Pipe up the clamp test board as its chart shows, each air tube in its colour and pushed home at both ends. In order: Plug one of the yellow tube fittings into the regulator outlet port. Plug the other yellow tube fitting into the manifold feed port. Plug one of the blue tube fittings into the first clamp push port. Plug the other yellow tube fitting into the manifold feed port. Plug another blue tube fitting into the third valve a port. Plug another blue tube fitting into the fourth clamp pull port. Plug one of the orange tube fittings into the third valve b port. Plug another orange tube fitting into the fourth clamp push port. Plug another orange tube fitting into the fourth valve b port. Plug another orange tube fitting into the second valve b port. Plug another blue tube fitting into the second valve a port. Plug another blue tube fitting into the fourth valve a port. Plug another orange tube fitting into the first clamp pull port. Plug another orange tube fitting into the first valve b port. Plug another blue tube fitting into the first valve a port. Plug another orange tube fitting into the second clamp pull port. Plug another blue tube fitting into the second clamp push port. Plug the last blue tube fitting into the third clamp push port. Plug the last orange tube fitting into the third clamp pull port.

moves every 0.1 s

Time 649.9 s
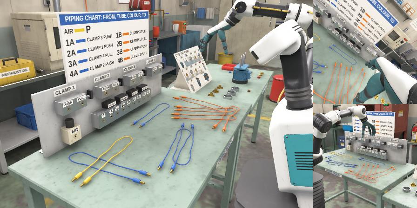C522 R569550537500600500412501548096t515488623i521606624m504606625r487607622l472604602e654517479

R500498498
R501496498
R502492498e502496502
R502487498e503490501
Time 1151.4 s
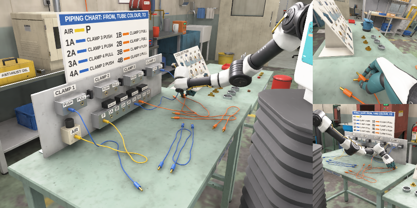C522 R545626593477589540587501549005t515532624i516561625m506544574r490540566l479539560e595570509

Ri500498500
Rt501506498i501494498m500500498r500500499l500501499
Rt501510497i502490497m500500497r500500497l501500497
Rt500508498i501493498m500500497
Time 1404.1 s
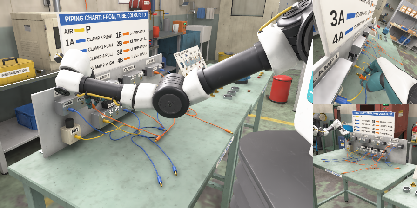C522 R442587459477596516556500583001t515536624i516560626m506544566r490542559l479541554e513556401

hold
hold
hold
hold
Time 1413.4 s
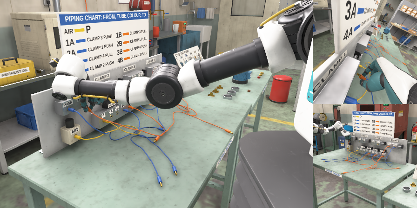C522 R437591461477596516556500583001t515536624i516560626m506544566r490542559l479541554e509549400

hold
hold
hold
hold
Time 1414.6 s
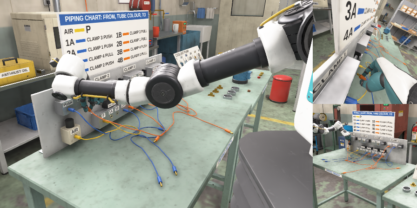C522 R437591461477596516556500583001t515536624i516560626m506544566r490542559l479541554e509549400

hold
hold
hold
hold
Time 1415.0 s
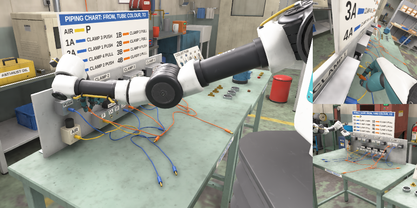C522 R437591461477596516556500583001t515536624i516560626m506544566r490542559l479541554e509549400

hold
hold
hold
R502498500
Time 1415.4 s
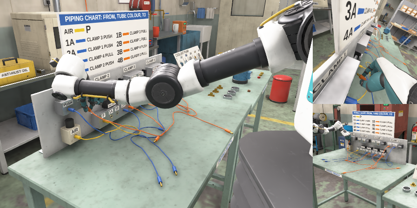C522 R437591461477596516556500583001t515536624i516560626m506544566r490542559l479541554e509549400

R502499500
R501499501
R500499500
R499497500
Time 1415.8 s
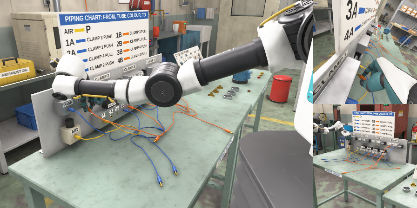C522 R437592462477596516556500583001t515536624i516560626m506544566r490542559l479541554e508548401

R499497500
hold
R501498500
hold
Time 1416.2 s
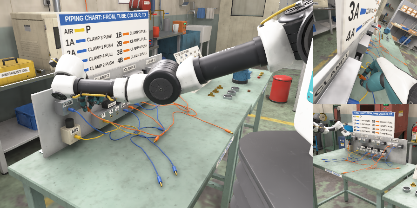C522 R436592462477596516556500583001t515536624i516560626m506544566r490542559l479541554e507546401

R501498499
hold
hold
hold
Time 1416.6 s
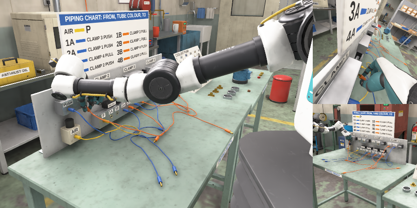C522 R436592462477596516556500583001t515536624i516560626m506544566r490542559l479541554e507546401

R502497498501500501500
R503496498501500502500
R504495498502500503500
R504495498502500503500
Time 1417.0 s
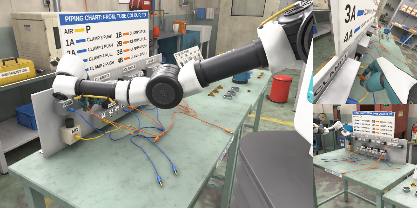C522 R437591462474595518556500583001t515536624i516560626m506544566r490542559l479541554e509549401

R504495497502500503500
R503495497502500503500
R503495497502500503500
R502495498501500503500
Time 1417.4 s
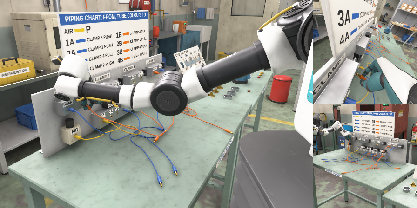C522 R437590461471593520556500583001t515536624i516560626m506544566r490542559l479541554e512554401

R502495498501500503500
R502494499502500503500
R502495499502500502500
R501496499502500502500
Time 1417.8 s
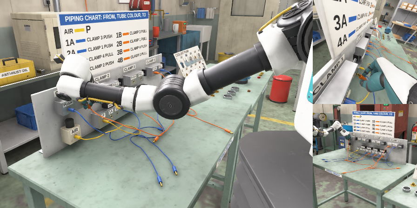C522 R438588461468592522556500583001t515536624i516560626m506544566r490542559l479541554e513557401

R500496498
hold
hold
hold
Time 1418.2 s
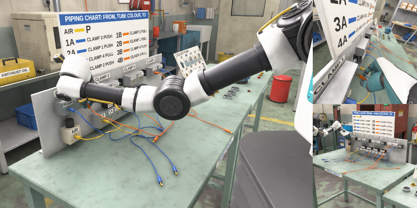C522 R437588461467592523556500583001t515536624i516560626m506544566r490542559l479541554e513557400

hold
hold
hold
hold
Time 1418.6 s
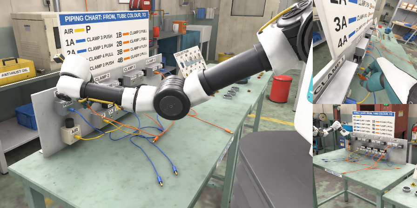C522 R437588461467592522556500583001t515536624i516560626m506544566r490542559l479541554e513557400

hold
hold
R503503500
R504508500t502507498i500493497r500500499
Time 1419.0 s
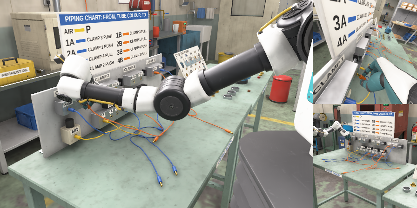C522 R438589461467592522556500583001t515536624i516560626m506544566r490542559l479541554e514557400

R504513502m500500499l500500499
R504516503t502509497i501492497r500501498
R504516505i501492498m500501498l500501498
R503514504
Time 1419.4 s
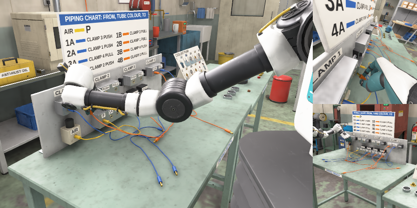C522 R439596463467592522556500583000t516537624i516560625m506545565r490542558l478541552e515559401

R502507502
hold
hold
Rt500507498r500500499
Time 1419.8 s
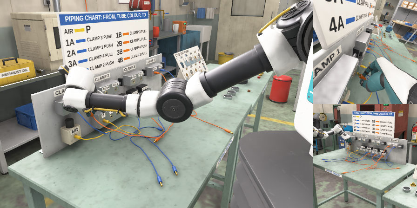C522 R439598464467592522556500583000t516537624i516560626m506545564r490543557l478542552e515559401

hold
R500499500
R498499502
R496499502
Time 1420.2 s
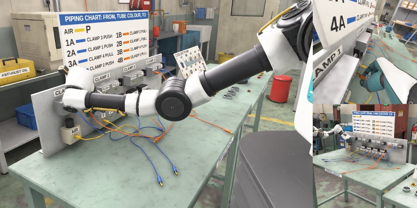C522 R438598464467592522556500583001t515537624i516559625m506545564r490542557l478542552e515558401

R496498502
R497496501
R499493501500500501500
R501492499
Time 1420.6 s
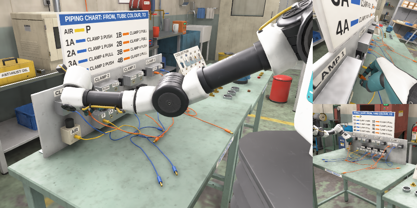C522 R436597465466591522556500583001t515537624i516559625m506545564r490542557l478542552e513555401

R502492498
R502490497
R502490497
R502490496
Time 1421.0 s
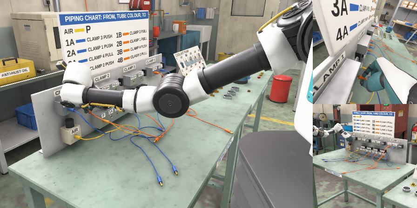C522 R436594465466591522556501583000t515540623i516555624m506545564r490542557l478542552e513556402

R502491496
R503493497t500505499
R503494497t500500502i500500502m500499510r500498509l501497508
hold
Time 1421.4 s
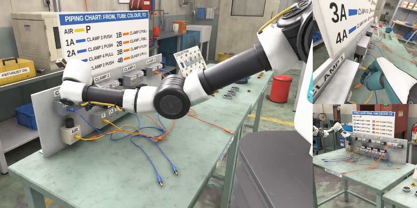C522 R437592464466591522556501583000t515541624i516555626m506544569r490541561l479540556e514557401

Rt500501501i500498501
R501498498t500504499i500496499l500500502
Rt501511496i502489496m500500499r500500499l500501499
Rt501517493i503483493m500500497r500500497l500500497
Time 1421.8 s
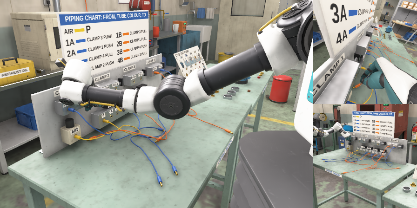C522 R437592463466591522556500583000t515543624i517553626m506544573r490540565l479539559e514557401

R502498499t502518493i503483493r500500498l501500498
R507498499t501510496i502490496m500500499
R514498498t501496499i500502499m500500502r500500502l500500501
R521499499500499500500t501487500i499511500m500500503l500500502
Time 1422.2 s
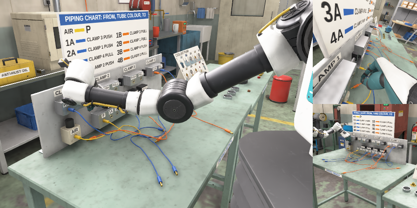C522 R440592463466591522556501583000t515541624i517554625m506544572r490540564l479539558e516560402

R525500501500497500500t500487500i498512500r500500502
R526503504500494501500
R526506505501491501500r500500501l500500501
R525508507501489501500
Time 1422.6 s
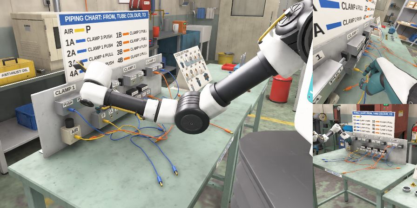C522 R451595465463591520548500588009t515530624i515564625m506544574r490540566l479539560e528571406

R524509507501487502500
R523509508501487502500
R521510508500487502500
R519511509500487502500
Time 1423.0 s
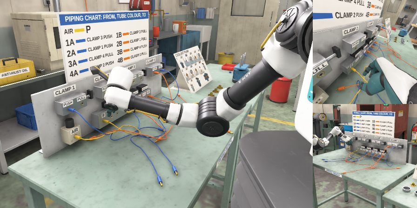C522 R459599468457590513531501595010t515529624i515564625m506544574r490540566l479539560e545578415

R518513509501487502500
R517515509501488502500
R516516509500489502500
R514515509500492501500
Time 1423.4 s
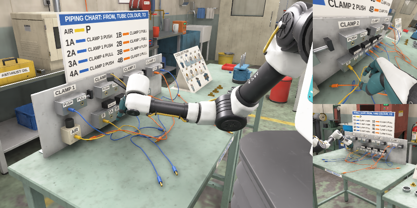C522 R466606472454588506514501599010t515529624i515564625m506544574r490540566l479539560e560579424

R511514507
R508511505500498500500
R504508504
R502504502
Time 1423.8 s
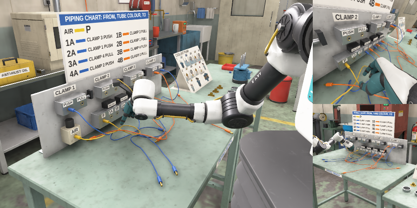C522 R468611475454588505511501599010t515529624i515564625m506544574r490540566l479539560e566579427

hold
hold
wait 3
R499498500
hold
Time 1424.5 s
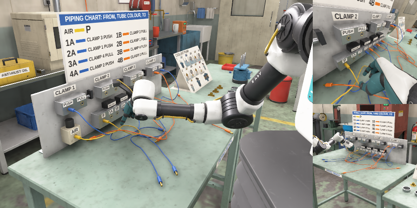C522 R468611475454588505512501599010t515529624i515564625m506544574r490540566l479539560e566579427

hold
hold
R497497497
R492496496
R486496494
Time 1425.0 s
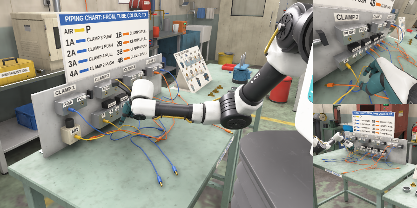C522 R466611474453588505512501599010t515529624i515564625m506544574r490540566l479539560e564579426

R482497493
R480498492
R480498493
R480500493
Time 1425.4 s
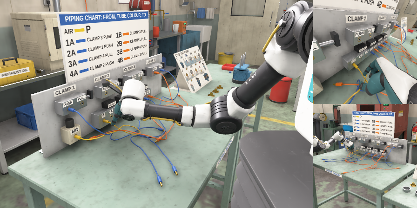C522 R458611472454588505512501599010t515529624i515564625m506544574r490540566l479539560e555580420

R481502494
R483506494
R485509495
R490512496
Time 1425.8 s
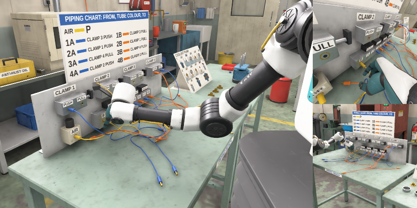C522 R451614470454589504512501599010t515529624i515564625m506544574r490540566l479539560e546579415

R494512497
R498511498
R500507498
R501503498
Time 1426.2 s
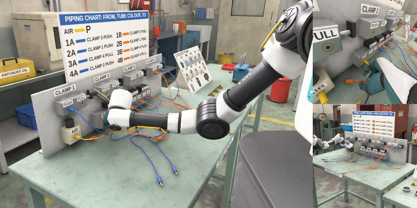C522 R449619469454588505512501599010t515529624i515564625m506544574r490540566l479539560e544579413

R501500499
hold
hold
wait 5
R499498499t500499500i500501500
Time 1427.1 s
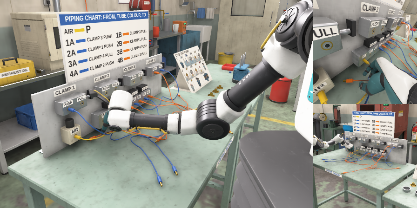C522 R449619469454588505512501599010t515529624i515564625m506544574r490540566l479539560e544579413

R496499499
R493500498500499501500
R491501498500497500500
R490502498501495500500
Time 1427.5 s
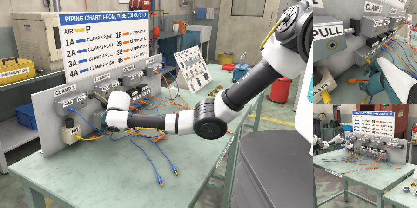C522 R446620469453588504510501600011t515529624i515565625m506544574r490540566l479539560e541578412

R491503498501494500500
R492503499500494500500
R492503499500494501500
R492503499500495501500
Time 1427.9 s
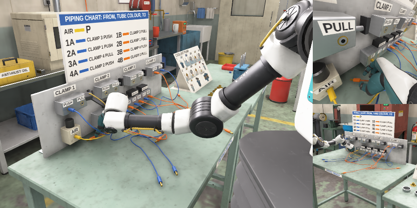C522 R442622469453588500501501600011t515529624i515565625m506544574r490540566l479539560e539577411

R493503498500496500500
R494501498
R497502497
R499500498
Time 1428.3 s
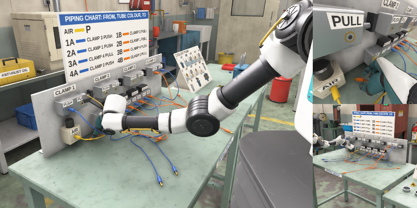C522 R439624468453588498498501600011t515529624i515565625m506544574r490540566l479539560e536576410

hold
hold
R500500499500499500500
R498503499500498500500
